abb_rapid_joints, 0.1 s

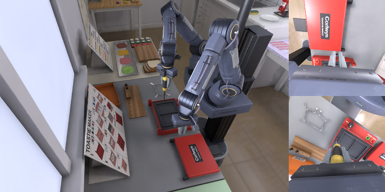R joints -15 44 42 95 -42 74 -143, 379 58 1014, 0 0 -100, -59 81 0, 30. L joints -34 31 -70 112 17 47 49, 378 357 943, 0 0 -100, 100 0 0, 8. Torso joints 524. Base. Camera 662 840 1691, -14 -71 -69, -98 20 -1
T_ROB_R: MoveAbsJ [-14.6,44.3,42.3,94.6,-42.1,74.1,-143.3], vmax, fine, tool0;
T_ROB_R: g_MoveTo 29.7;
T_ROB_L: MoveAbsJ [-34.3,31.3,-70.4,112.0,16.6,46.7,49.1], vmax, fine, tool0;
T_ROB_L: g_MoveTo 8.2;
Set_torso [524.4];
Set_base [0.0,0.0,0.0];

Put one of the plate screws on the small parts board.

T_ROB_R: MoveAbsJ [-14.6,44.4,42.6,94.2,-42.1,74.9,-145.0], vmax, fine, tool0;
T_ROB_R: g_MoveTo 0.3;
T_ROB_L: MoveAbsJ [-34.4,31.3,-70.5,112.0,16.6,46.7,49.1], vmax, fine, tool0;
T_ROB_L: g_MoveTo 5.6;
Set_base [-0.1,-0.1,0.0];
